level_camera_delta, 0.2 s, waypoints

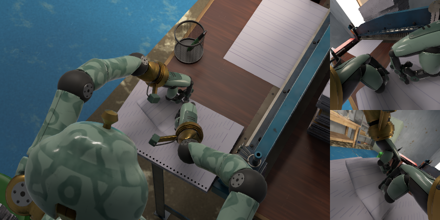R 24 1275 576, -24 92 32, 34 -23 91, 0, tips 18 37 67, 16 33 101, 5 36 62. L 36 1276 615, 13 94 -32, -89 -3 -46, 0, tips 18 -37 68, 14 -44 106, 5 -37 63. Camera 1309, -1 91 42, 100 1 0

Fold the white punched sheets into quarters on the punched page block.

R499501501500500500500t500500500i500502501m500500500 L497507499500500501500t500500500i499500499m500500500
